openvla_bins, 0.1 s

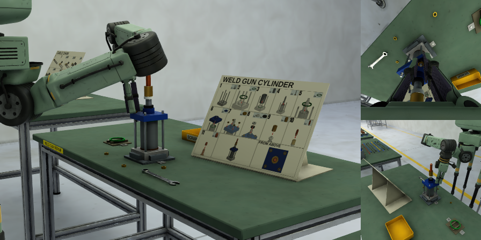R -157 -41 1683, 16 98 14, 4 -15 99, 13. Base. Camera 408, 0 -99 -17

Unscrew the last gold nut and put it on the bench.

128 128 127 121 86 122 21 128 128 128
